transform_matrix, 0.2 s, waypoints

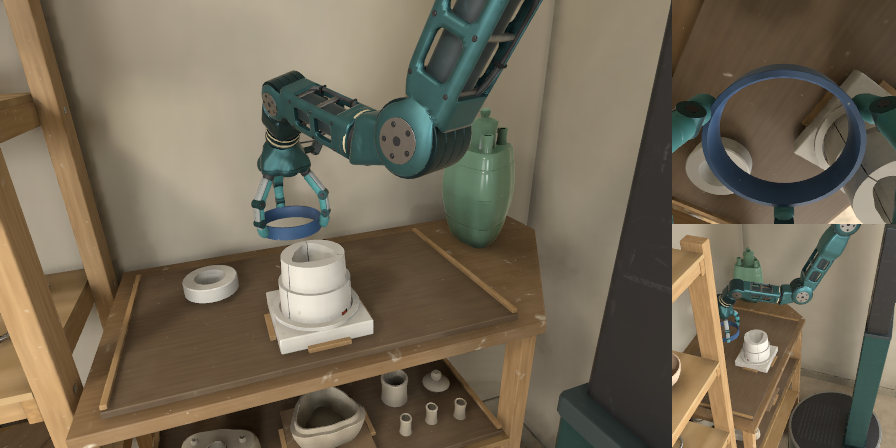R 533 163 152, 0 0 -100, -100 -3 0, 113, tips 0 -65 153, 56 33 153, -55 32 153. Base. Camera -229 316 449, 88 -28 -38, -33 -94 -5
matrix: 0.027 -1.000 0.002 0.533 -1.000 -0.027 -0.001 0.163 0.001 -0.002 -1.000 0.152; gripper: 0.113; thumb: 0.000 -0.065 0.153; index: 0.056 0.033 0.153; middle: -0.055 0.032 0.153
base: 0.000 0.000 0.000

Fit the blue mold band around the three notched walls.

matrix: 0.018 -1.000 0.000 0.498 -1.000 -0.018 -0.001 0.162 0.001 0.000 -1.000 0.186; gripper: 0.098; thumb: 0.000 -0.040 0.152; index: 0.024 0.014 0.150; middle: -0.022 0.012 0.149
base: 0.001 0.000 0.000
